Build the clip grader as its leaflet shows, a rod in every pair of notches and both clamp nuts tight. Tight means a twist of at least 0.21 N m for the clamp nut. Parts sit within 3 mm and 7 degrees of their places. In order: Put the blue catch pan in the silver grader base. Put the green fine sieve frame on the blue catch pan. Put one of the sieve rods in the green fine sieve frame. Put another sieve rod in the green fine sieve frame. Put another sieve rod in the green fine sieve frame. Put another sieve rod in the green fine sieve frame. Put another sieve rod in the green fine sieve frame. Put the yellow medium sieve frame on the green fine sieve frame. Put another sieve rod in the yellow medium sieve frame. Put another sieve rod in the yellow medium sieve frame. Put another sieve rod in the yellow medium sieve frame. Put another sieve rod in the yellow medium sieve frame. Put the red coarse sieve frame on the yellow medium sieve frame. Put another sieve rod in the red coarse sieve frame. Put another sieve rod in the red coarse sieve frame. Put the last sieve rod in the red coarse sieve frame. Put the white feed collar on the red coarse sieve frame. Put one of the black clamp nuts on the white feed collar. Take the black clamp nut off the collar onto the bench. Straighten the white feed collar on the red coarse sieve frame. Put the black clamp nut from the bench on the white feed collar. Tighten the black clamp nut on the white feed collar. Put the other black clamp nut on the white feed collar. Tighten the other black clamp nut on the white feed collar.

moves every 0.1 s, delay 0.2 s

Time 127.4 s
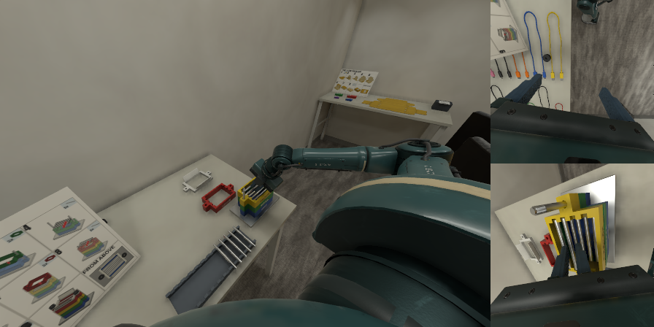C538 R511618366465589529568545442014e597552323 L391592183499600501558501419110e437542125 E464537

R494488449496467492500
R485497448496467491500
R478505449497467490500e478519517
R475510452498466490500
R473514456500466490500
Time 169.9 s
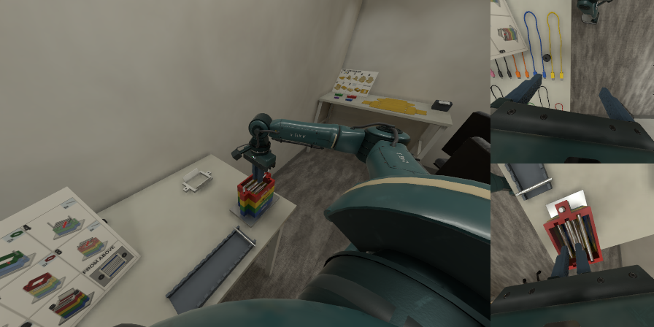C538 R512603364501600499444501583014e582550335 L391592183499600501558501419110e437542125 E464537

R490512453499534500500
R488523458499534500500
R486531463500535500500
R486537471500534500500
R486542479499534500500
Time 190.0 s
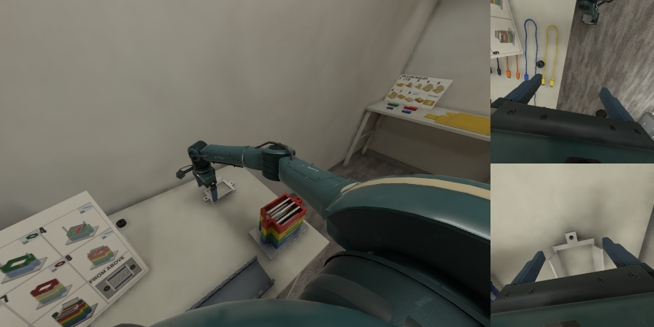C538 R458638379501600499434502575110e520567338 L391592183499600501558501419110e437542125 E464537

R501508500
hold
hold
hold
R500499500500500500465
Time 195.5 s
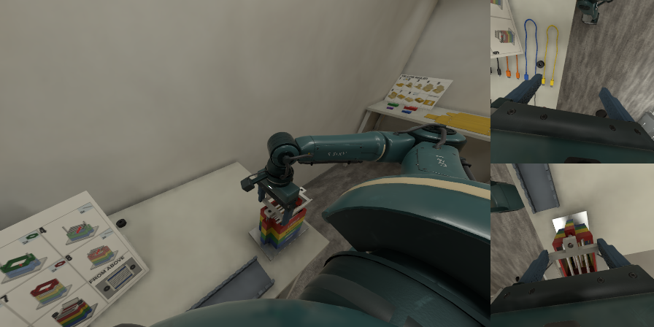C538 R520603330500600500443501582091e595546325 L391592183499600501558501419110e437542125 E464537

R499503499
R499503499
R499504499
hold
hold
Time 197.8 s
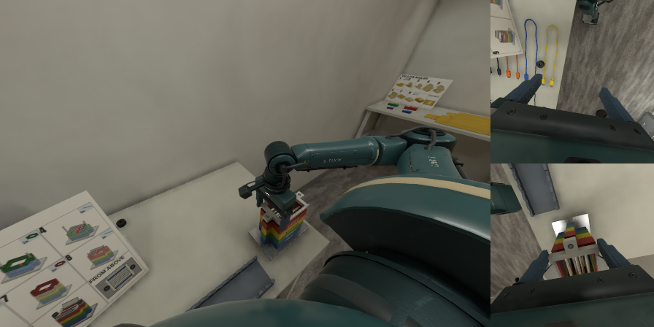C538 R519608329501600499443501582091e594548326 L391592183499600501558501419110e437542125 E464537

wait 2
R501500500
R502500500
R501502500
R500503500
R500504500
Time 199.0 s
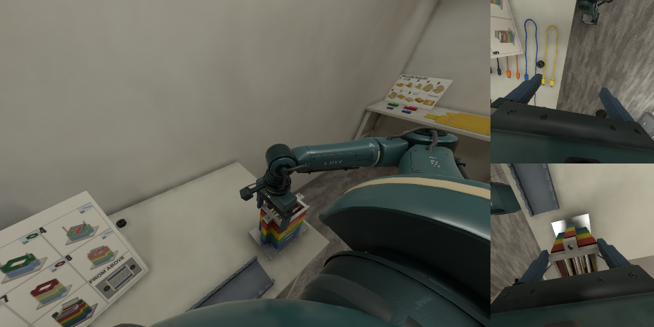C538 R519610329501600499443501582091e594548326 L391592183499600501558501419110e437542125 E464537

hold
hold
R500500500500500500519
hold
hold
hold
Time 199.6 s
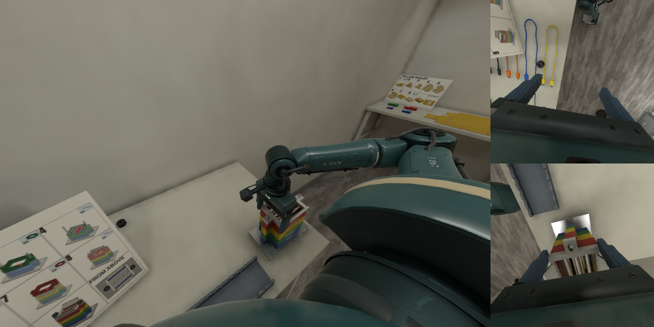C538 R519611329501600499443501582099e594548326 L391592183499600501558501419110e437542125 E464537

hold
hold
R500497500
R500491500
R500487500
R500488500
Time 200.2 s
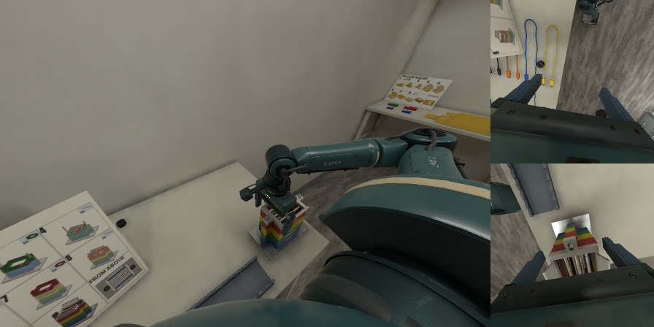C538 R520609329501600499443501582110e595548326 L391592183499600501558501419110e437542125 E464537

R500492500
hold
hold
hold
R503492506500500500460
R508481514500500500460
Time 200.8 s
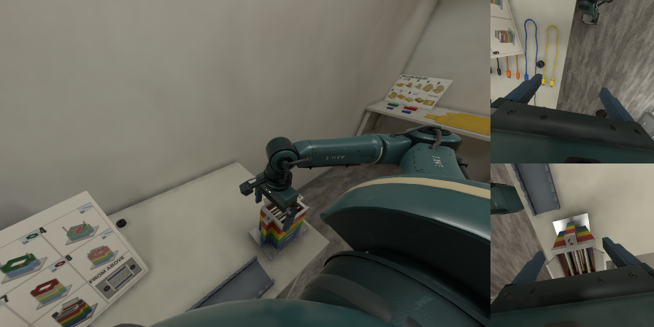C538 R520606329501600499443501582110e595547326 L391592183499600501558501419110e437542125 E464537

R513471521500500500460
R519466529501501499460
R521463536502500499461
R519467535
R513475523
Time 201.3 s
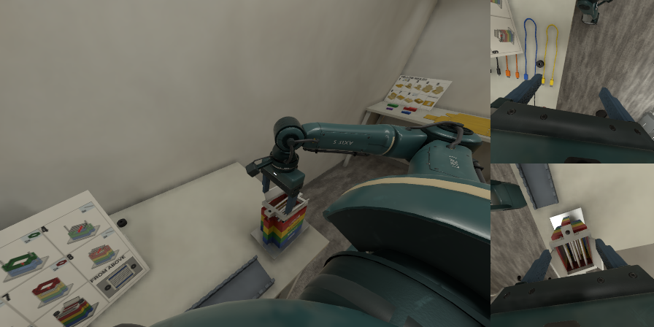C537 R525592338500600498444502583076e599543322 L391592183500600501558501419110e437542126 E464537

R507483513
R503492506
hold
hold
hold
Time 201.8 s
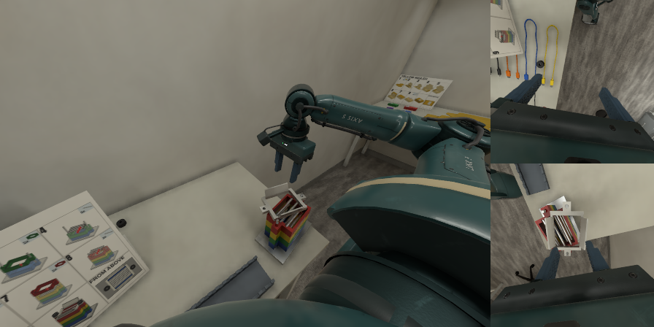C538 R530582347501600499443501582051e600541321 L391592183499600501558501419110e437542125 E464537

hold
hold
B499500503
B498500512
R500500500 B497500524
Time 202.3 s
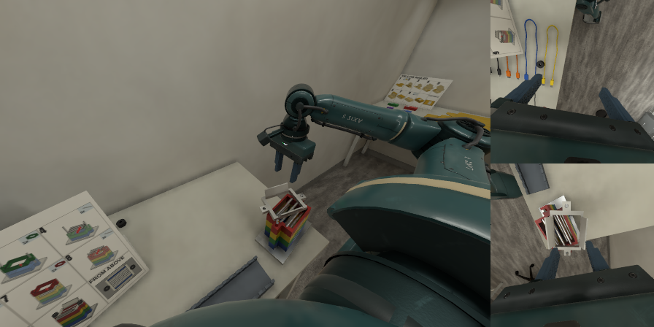C538 R530582347501600499443501582051e600541321 L391592183499600501558501419110e437542125 E464537

B495499537
B493498548
B492498559
B491498566
B491498571
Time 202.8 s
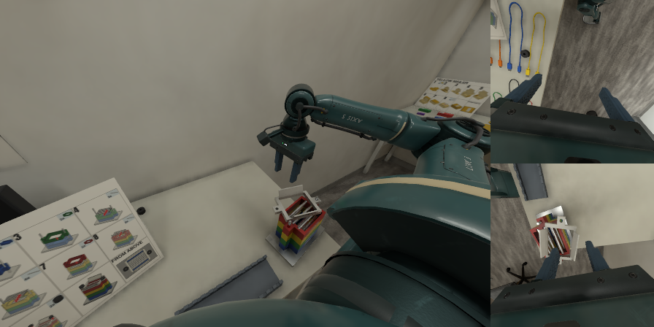C538 R530582347501600499443501582051e600541321 L391592183499600501558501419110e436542125 E464537

B490497574
B490497575
B490497575
B491498570
B492498562
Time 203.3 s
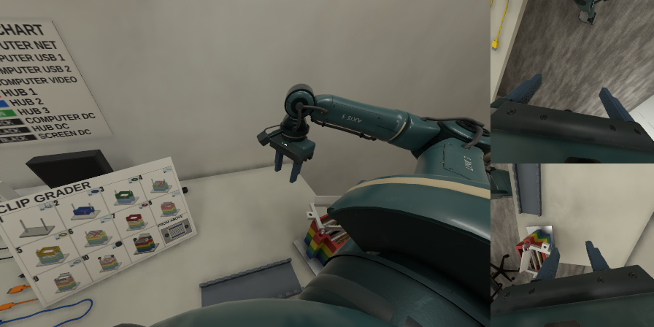C538 R530582347501600499443501582051e602542319 L391592183499600501558501419110e434542127 E464537

B493498555
B494499546
B495499534
B497499521
B499500509
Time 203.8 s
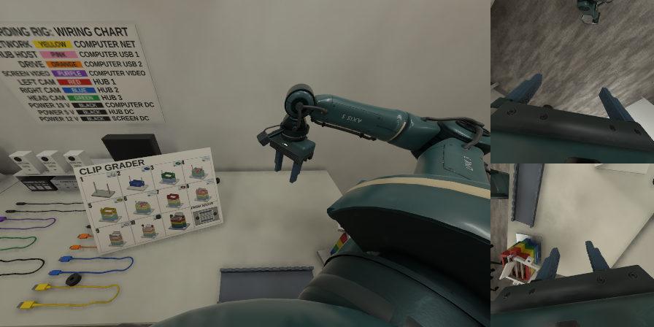C538 R530582347501600499443501582051e600542320 L391592183499600501558501419110e436542126 E464537

B500500508
B499500518
B498499532
B497499543
B497498554
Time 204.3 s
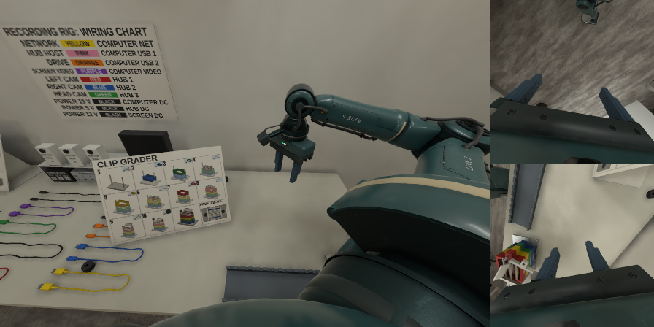C538 R530582347501600499443501582051e601541319 L391592183499600501558501419110e435542126 E464537

B496498563
B496497569
B496497573
B496498574
B496498574
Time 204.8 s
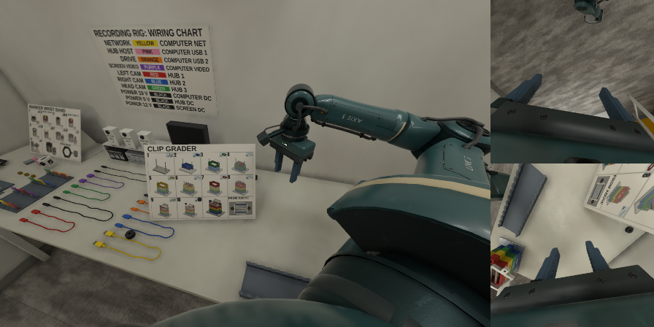C538 R530582347501600499443501582051e602541318 L391592183499600501558501419110e434542127 E464537

B496498571
B496498566
B496498557
B497498548
B498499536
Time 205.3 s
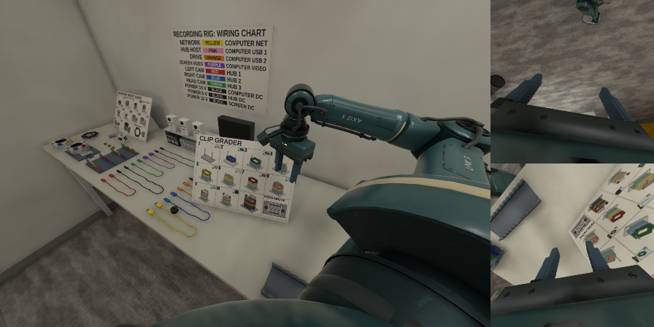C538 R530582347501600499443501582051e600542321 L391592183499600501558501419110e437542125 E464537

B499499525
B499500511
hold
hold
hold
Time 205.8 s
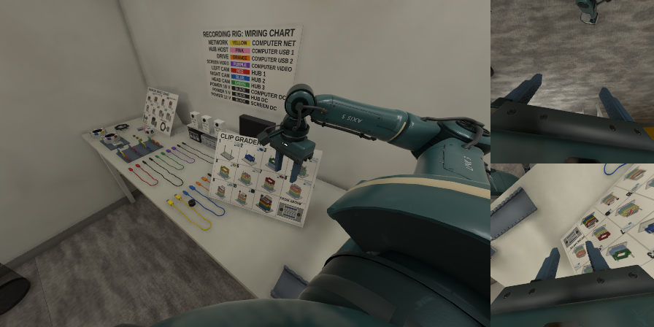C538 R530582347501600499443501582051e600541321 L391592183499600501558501419110e437542125 E464537

hold
hold
E494501
E474503
E444506
E417508
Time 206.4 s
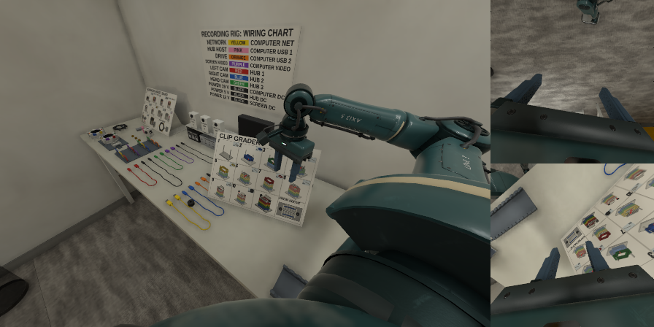C538 R527582348501600499441501580051e597541324 L393592179499600501560501420110e440542123 E462538

E408509
E420508
E449505
hold
hold
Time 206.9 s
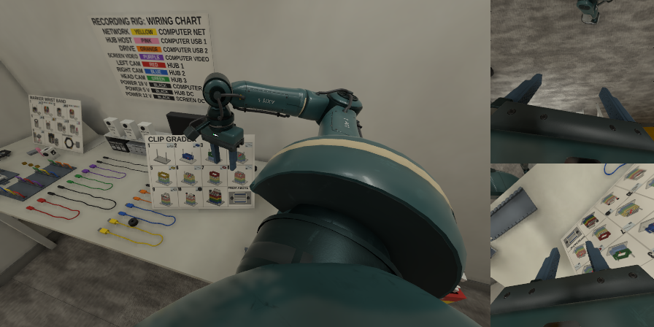C540 R477581349501600500413501550051e551541356 L422591141499600501587501451110e488541109 E439540

hold
hold
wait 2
R498495509
R496489520
R494484532500499500500
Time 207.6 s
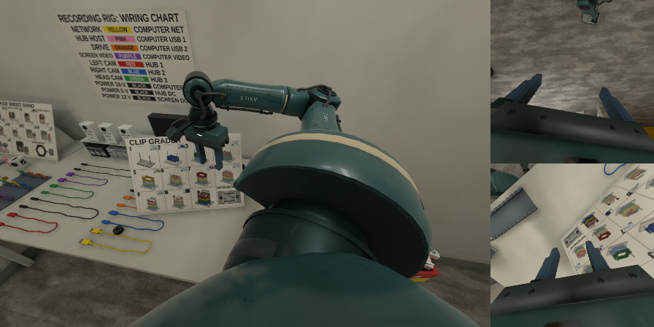C540 R474581349501600500412501547051e547541358 L425591139499600501589501454110e492541109 E437540

R493481541500498500500
R492480546500498500500
R492481548500498500500
R493485551501498500500
R494490552501498500500
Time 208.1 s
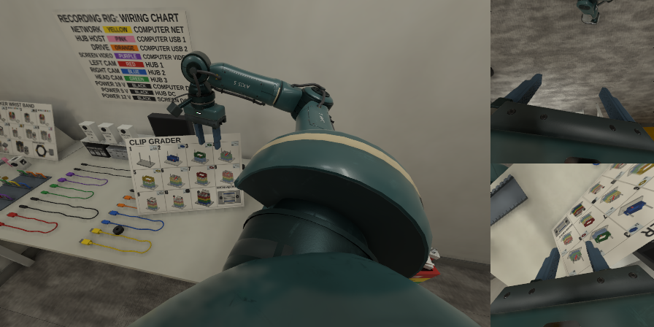C540 R470571369501600499411502545051e540541360 L425591139499600501589501454110e492541109 E437540

R497496551501498500500
R501501552501498500500
R506510551501498500500
R509519548501498500500
R512526543501498500500
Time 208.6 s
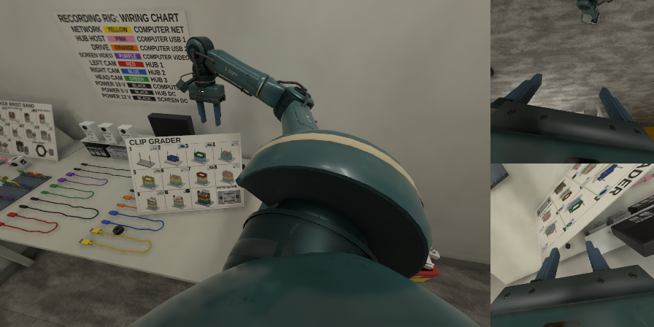C540 R469569397501600499409502542051e530542362 L425591139499600501589501454110e492541109 E437540

R514532538501498500500
R517538533502498500500
R518542526502498500500
R521546520501498500500
R521547515
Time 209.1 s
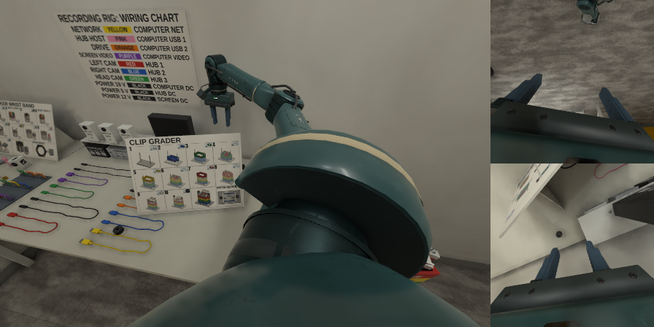C540 R476585418501600499408501538051e527545362 L425591139499600501589501454110e492541109 E437540

R520547510
R519546505
R520546497
R520546491
R519544485
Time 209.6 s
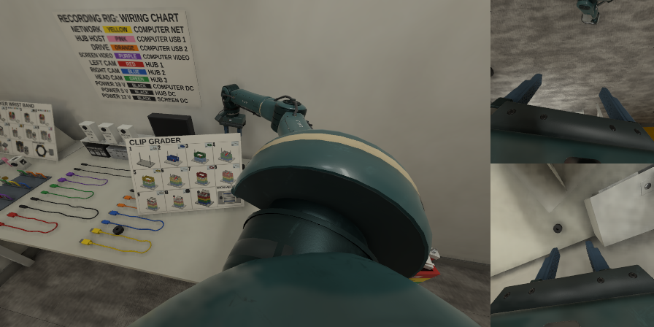C540 R487611423501600500407501537051e533551360 L425591139499600501589501454110e492541108 E437540

R515539481
R508529486500499500500
R503519494
R500510498
hold
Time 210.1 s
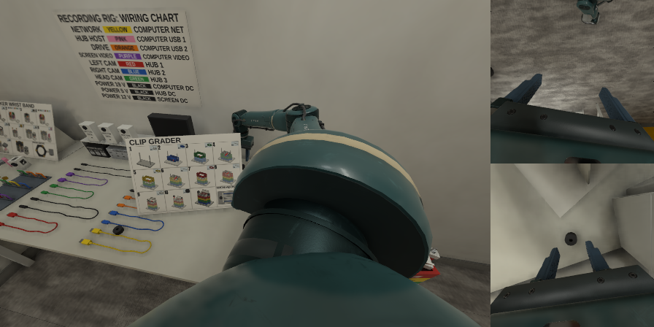C540 R495632416502600500407501536051e540553359 L425591139499600501589501454110e492541109 E437540

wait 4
R500500500
hold
hold
R501506501
R502513502
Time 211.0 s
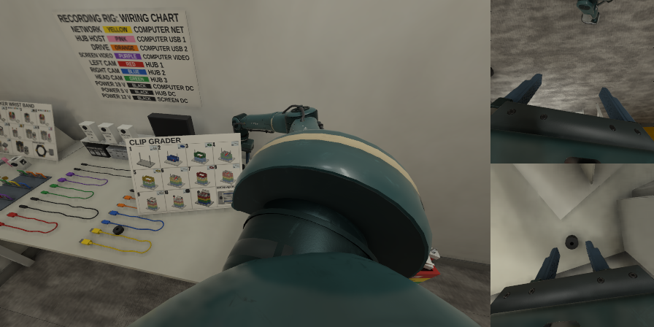C540 R495633416501600500407501536051e540553359 L425591139499600501589501454110e492541109 E437540

R502518501
R501519500
R501516500e493504501
R500511500
R500504500
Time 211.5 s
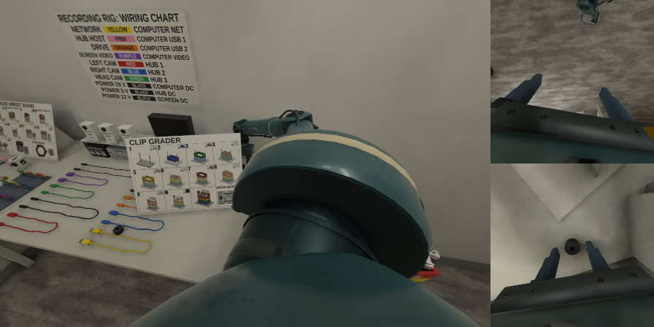C540 R496641416502600500407502536051e537557359 L425591139499600501589501454110e492541108 E437540

hold
hold
hold
R500500500500501500474
hold
hold
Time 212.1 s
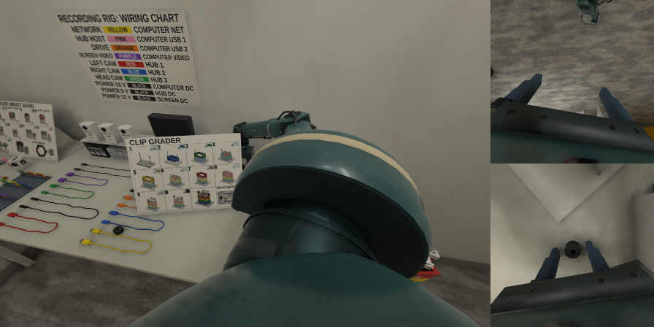C540 R496643416501600500407501537045e536557359 L425591139499600501589501454110e492541109 E437540

hold
hold
hold
R500494501
R500484501500500500495
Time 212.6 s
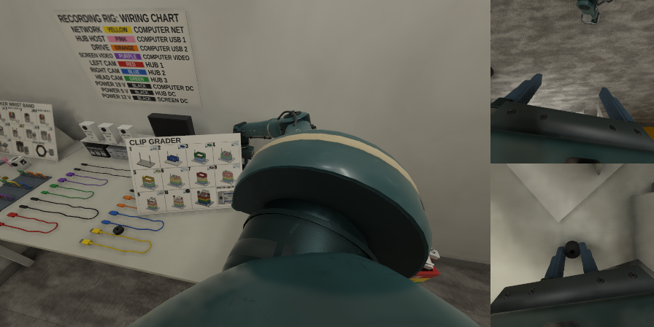C540 R496643416501600500407501537028e536557359 L425591139499600501589501454110e492541109 E437540

R496471504
R490459510
R486453514
R484451515
R484451512500496500500
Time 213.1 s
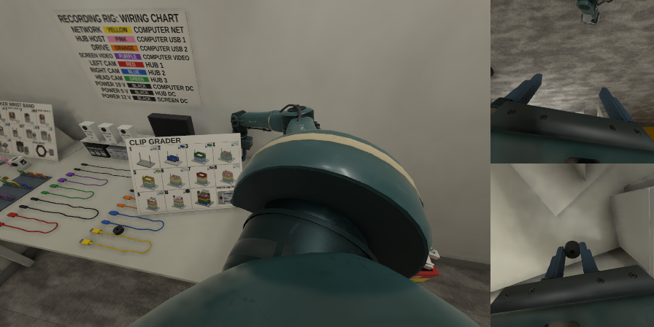C540 R492625420501600500407501537028e536552360 L425591139499600501589501454110e492541109 E437540

R485450507500490500500
R487452503500485500500
R487454499500483500500
R487455493500482500500
R488454487500481500500
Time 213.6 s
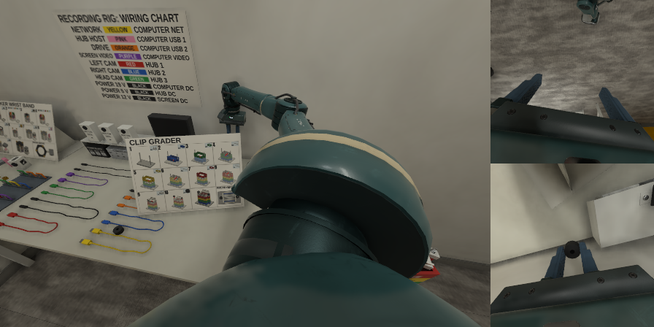C540 R484599423501600500402501518028e530547361 L425591139499600500589501454110e492541109 E437540

R489457481500481499500
R489459475500481500500
R489463469500482500500
R490468464499482500500
R489475459499481500500
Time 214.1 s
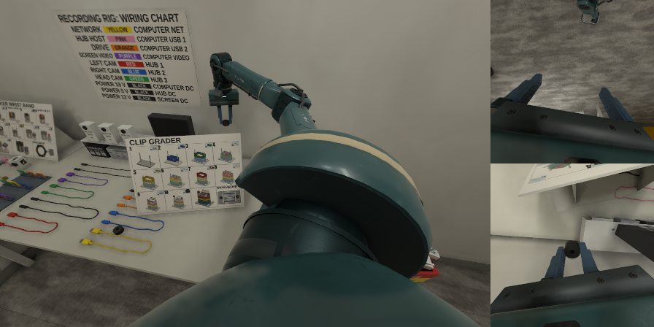C540 R476573409501600502402501478028e532542361 L425591139499600500589501454110e492541109 E437540

R487481456499481500500
R484488454499481500500
R482495454499482500500
R480503455499482500500
R478509456499481500500
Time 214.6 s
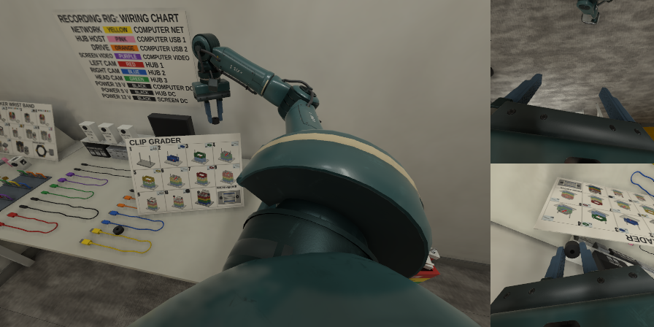C540 R469566387501600502414502449028e535541361 L425591139499600500589501454110e492541109 E437540

R477514457499481500500
R476517459499482500500e489503502
R474520461499482500500e484503502
R473522462499481500500
R473525465499481500500
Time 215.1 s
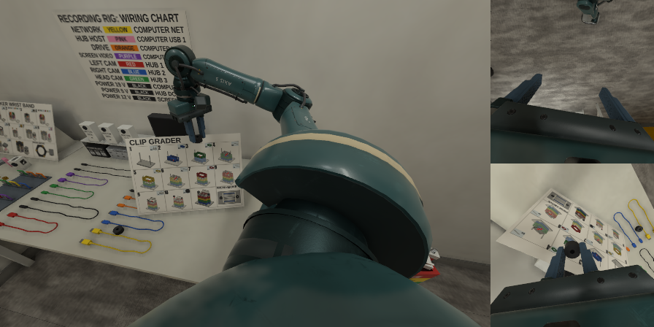C540 R456573364500600502438502422028e529543362 L425591139499600500589501454110e492541109 E437540

R473526467500482500500
R473527469500482500500
R473527471500483501500
R478524476500485501500
R485516484500490500500
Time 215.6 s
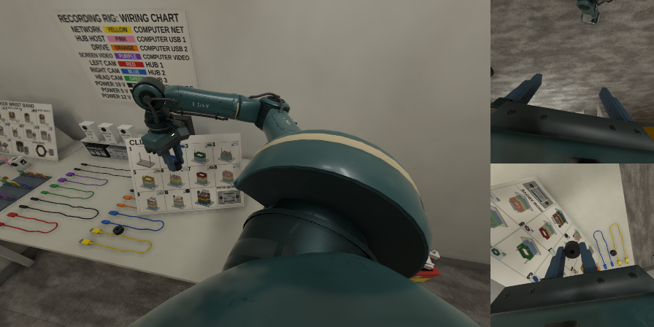C540 R442588346500600502468502405028e515549361 L425591139499600500589501454110e492541109 E437540

R491509491500494500500
hold
hold
hold
hold
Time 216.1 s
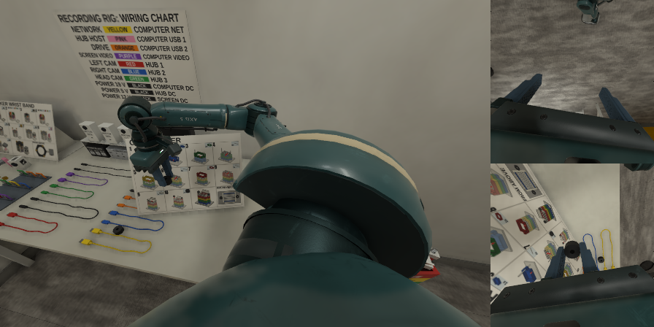C540 R437592341500600502478502402028e510551361 L425591139499600501589501454110e492541109 E437540

hold
B499500496
B498500488
B497499480
B495499472
R500500500 B494499464
B492499456
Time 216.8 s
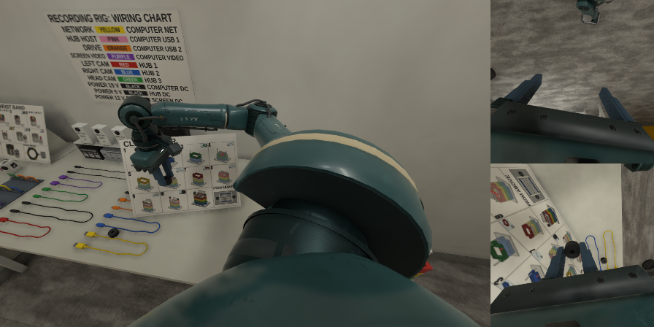C540 R438592341500600502478502402028e512551361 L425591139499600501589501454110e491541109 E437540

B491498450
B490498444
B489498438
B488498433
B488498429
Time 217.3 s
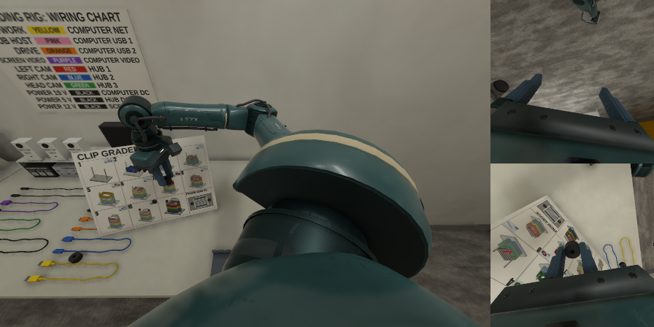C540 R437592341500600502478502403028e514551360 L425591139499600500589501454110e489541109 E437540

B487499425
B486499421
B486498418
B486498417
B486498419
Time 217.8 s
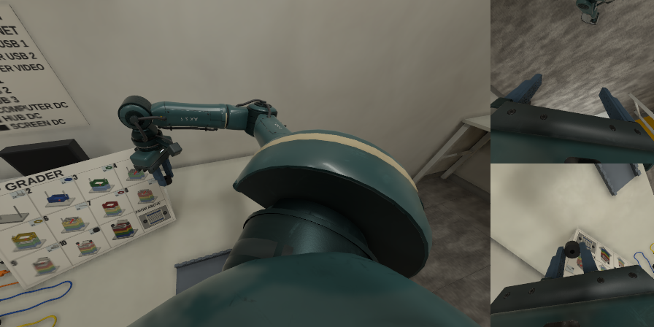C540 R437592341500600502478502402028e510551361 L425591139499600501589501454110e492541109 E437540

B485498418
B486498419
B486498421
B487498425
B487498428
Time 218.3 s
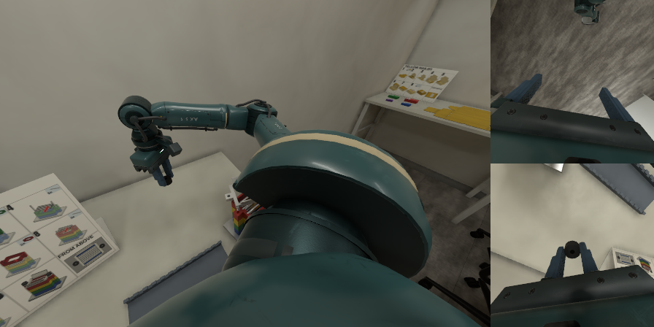C540 R437592341500600502478502403028e515551360 L425591139499600500589501454110e489541109 E437540

B488498433
B489498438
B491499443
B492499450
B492499457
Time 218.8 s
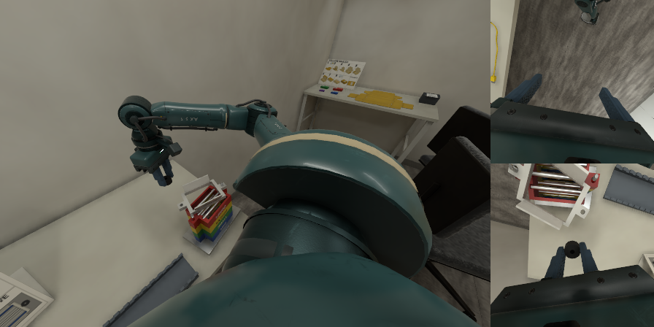C540 R437592341500600502478501402028e510551361 L425591139499600500589501454110e492541108 E437540

B494498465
B495499472
B497499480
B498500488
hold
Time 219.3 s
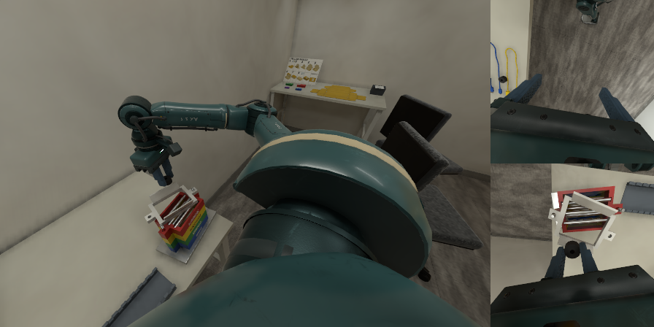C540 R437592341500600502478501402028e511551360 L425591139499600500589501454110e491541108 E437540

hold
hold
E512500
E538500
E571500
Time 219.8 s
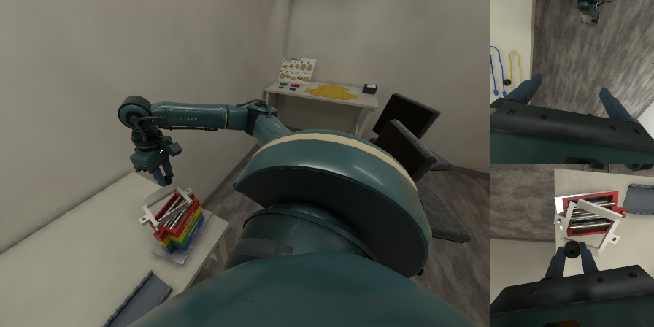C540 R438592341500600502477502403028e512551361 L424591140499600501588501453110e491541109 E437540

E595500
E600500
E584500
E553500
hold
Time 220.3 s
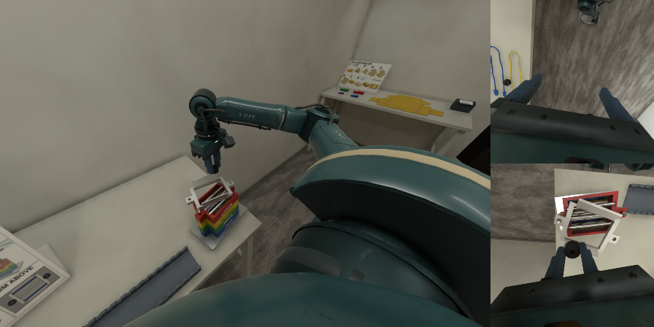C540 R491592357500600502438502422028e566551343 L393591180499600501560501420110e439541124 E463540

hold
hold
hold
hold
hold
